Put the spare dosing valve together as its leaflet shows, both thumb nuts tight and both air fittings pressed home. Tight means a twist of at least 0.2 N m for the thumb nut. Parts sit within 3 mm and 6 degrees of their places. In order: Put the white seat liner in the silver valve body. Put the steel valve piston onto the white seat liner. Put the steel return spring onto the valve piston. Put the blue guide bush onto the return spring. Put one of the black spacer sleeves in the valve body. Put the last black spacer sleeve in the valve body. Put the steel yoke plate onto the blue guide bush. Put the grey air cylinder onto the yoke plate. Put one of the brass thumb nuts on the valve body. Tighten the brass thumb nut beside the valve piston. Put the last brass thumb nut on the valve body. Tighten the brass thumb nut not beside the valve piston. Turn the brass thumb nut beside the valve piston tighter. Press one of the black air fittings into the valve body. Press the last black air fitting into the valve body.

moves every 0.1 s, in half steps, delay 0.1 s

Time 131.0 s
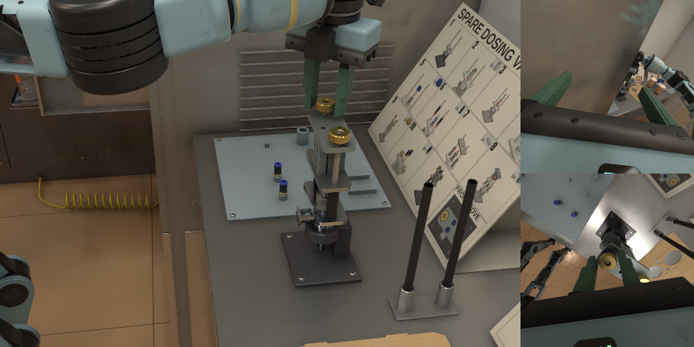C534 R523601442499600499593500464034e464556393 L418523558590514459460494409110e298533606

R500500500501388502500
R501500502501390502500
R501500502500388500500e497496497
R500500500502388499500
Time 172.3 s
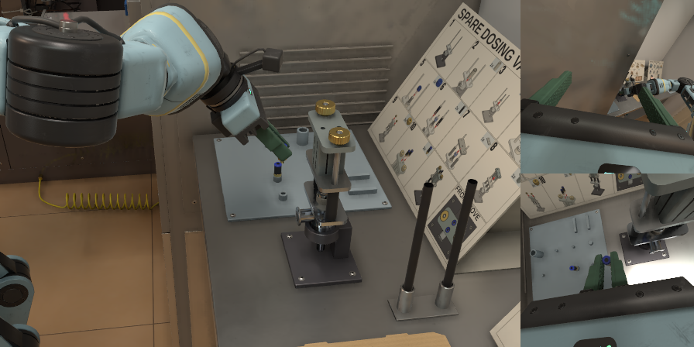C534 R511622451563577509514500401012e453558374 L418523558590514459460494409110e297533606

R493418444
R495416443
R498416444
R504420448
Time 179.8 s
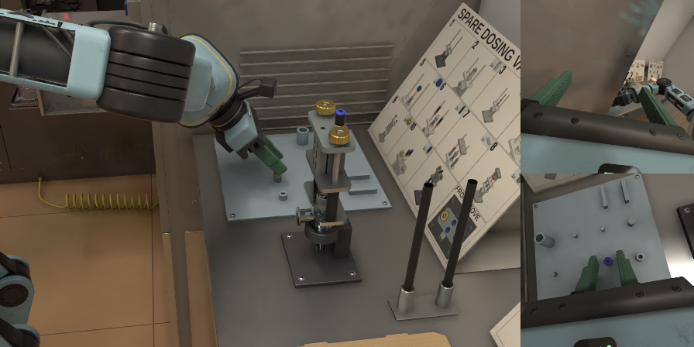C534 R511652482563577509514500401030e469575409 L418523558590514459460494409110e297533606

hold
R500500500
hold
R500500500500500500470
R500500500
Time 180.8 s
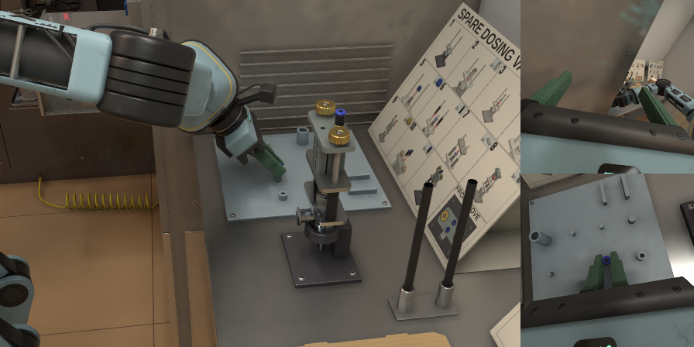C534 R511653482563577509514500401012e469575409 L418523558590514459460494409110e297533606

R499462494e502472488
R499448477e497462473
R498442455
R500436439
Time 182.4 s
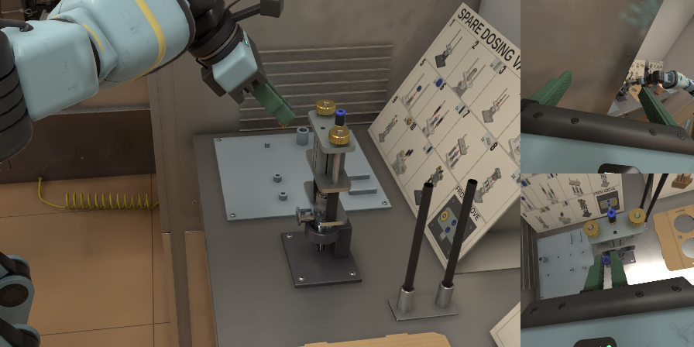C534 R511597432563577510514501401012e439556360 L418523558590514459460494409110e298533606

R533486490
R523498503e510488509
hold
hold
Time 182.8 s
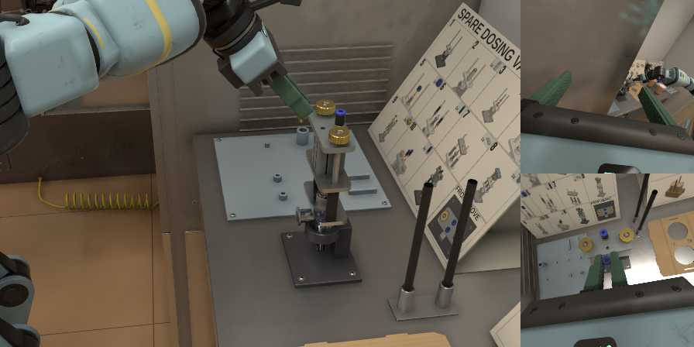C534 R516595431563577509514500401012e440555361 L418523558590514459460494409110e297533606

hold
R518500501
R537502504
R537504504
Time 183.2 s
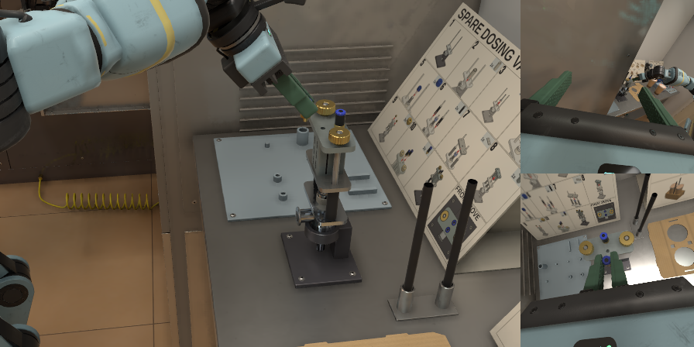C534 R519595432563577509514500401012e442554363 L418523558590514459460494409110e297533606

R528508503498500501500
R513512501
R503514501
R500516500
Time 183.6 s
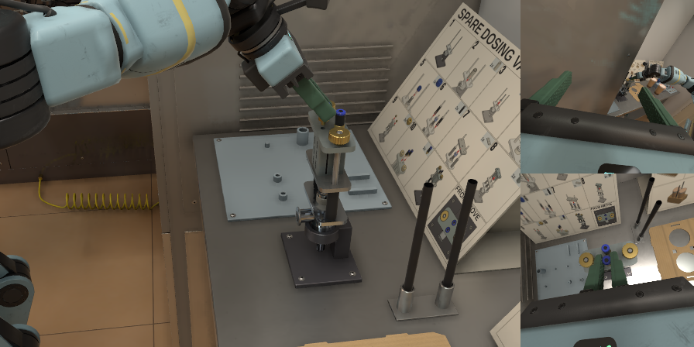C534 R523597432563577509514500401012e444554364 L418523558590514459460494409110e297533606

R500516500
R500518500
R500518500
R497524499
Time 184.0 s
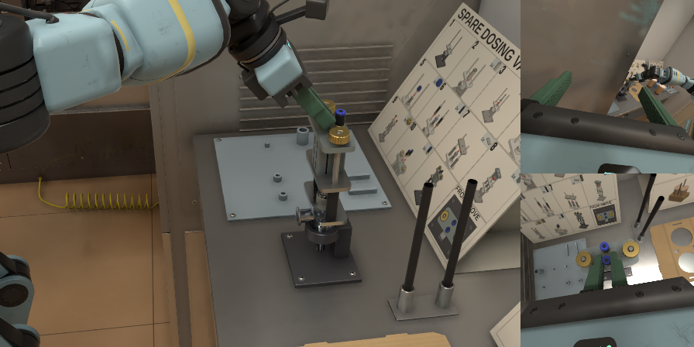C534 R523600432564576509514500401012e444555364 L417523558590514459460494409110e297533606

R499532498
hold
R499532498
hold
hold
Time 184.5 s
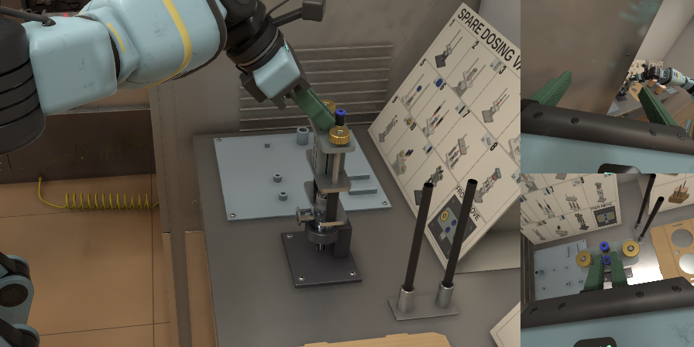C534 R523600432565575509514500401012e443555364 L417523558590514459460494409110e298533606

R499522498
R499514498
R500504500
R500498500
R498496501
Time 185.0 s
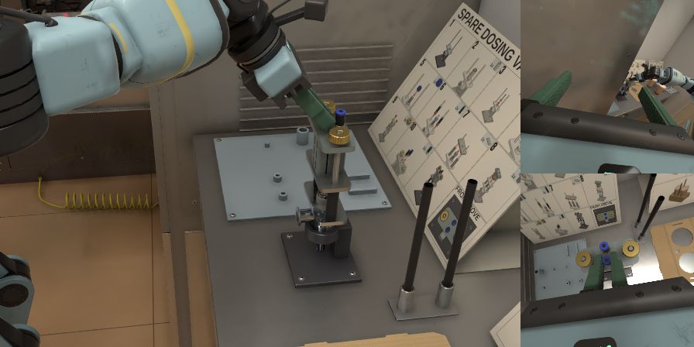C534 R523600432563577509514500401012e444555364 L418523558590514459460494409110e298533606

hold
hold
hold
R498498501500500500510
R500500500
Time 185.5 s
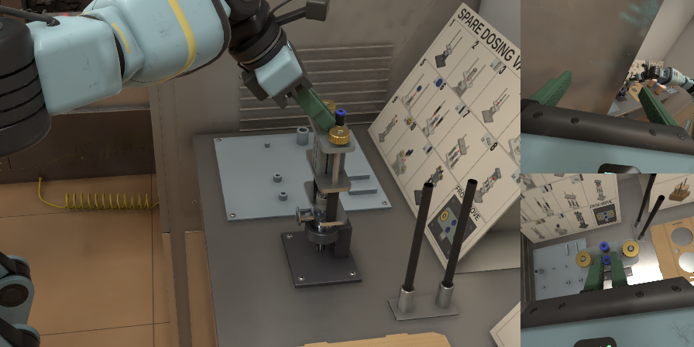C534 R523600432563577509514500401015e444555364 L418523558590514459460494409110e297533606

R499504498
R497502499
R483488496
R467470495
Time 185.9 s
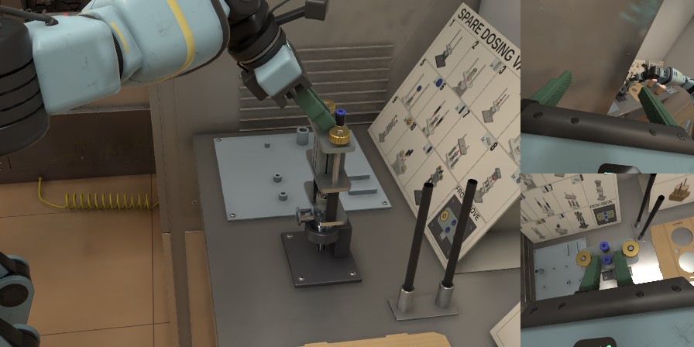C534 R523599432563577509514500401022e443555364 L418523558590514459460494409110e297533606

R444456492
R426448491e465496469
R416448488500500500500e458500468
R416454488
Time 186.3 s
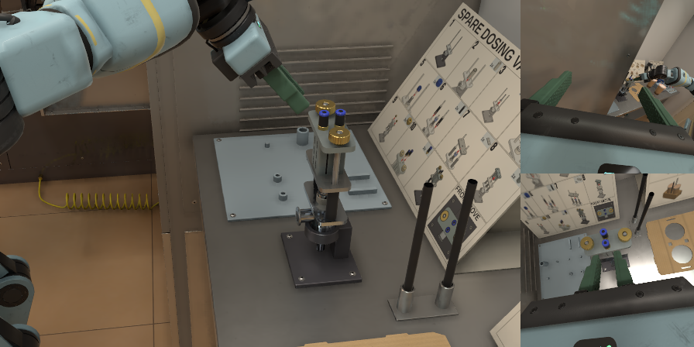C534 R510589430564577509514500401022e435555358 L418523558590514459460494409110e297533606

R430466489500500500500
R451478493
R475490498
hold
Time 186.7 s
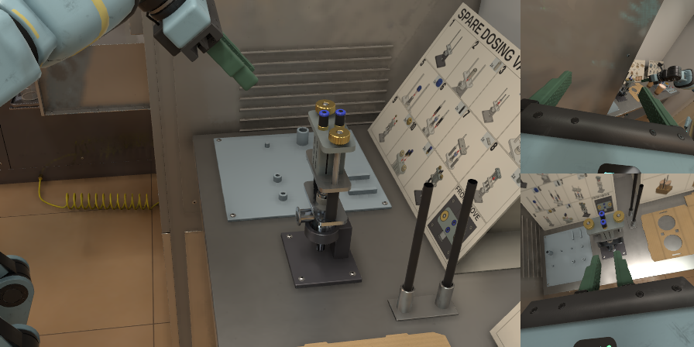C534 R496582428564576509514500401022e430557354 L418523558590514459460494409110e297533606

hold
hold
hold
hold
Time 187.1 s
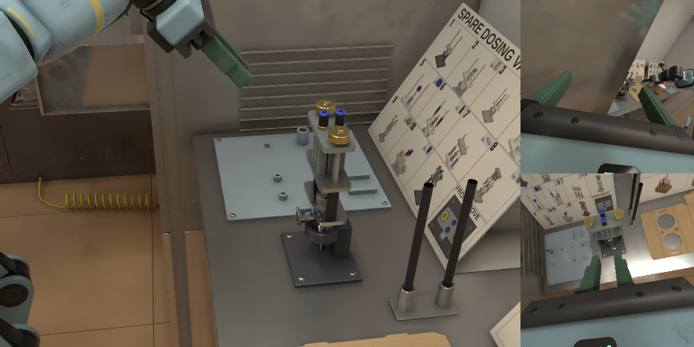C534 R496582428564576509514500401022e430557354 L418523558590514459460494409110e297533606

hold
hold
hold
hold
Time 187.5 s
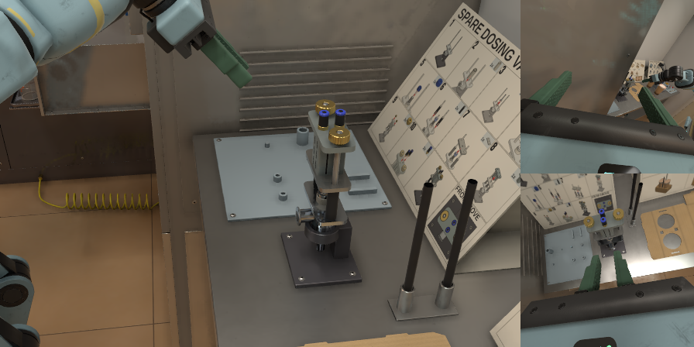C534 R496582428564576509514500401022e430557354 L418523558590514459460494409110e297533606

hold
hold
hold
hold
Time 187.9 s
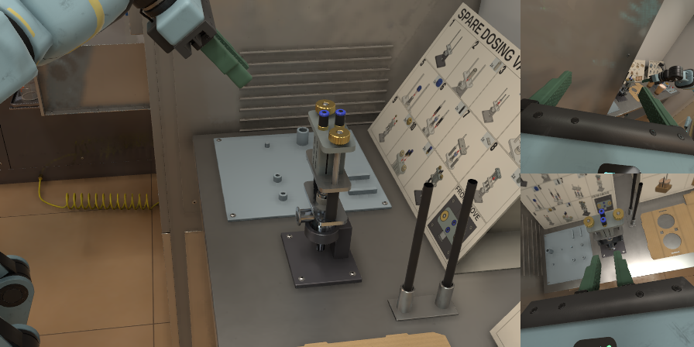C534 R496582428564576509514500401022e430557354 L418523558590514459460494409110e297533606

done
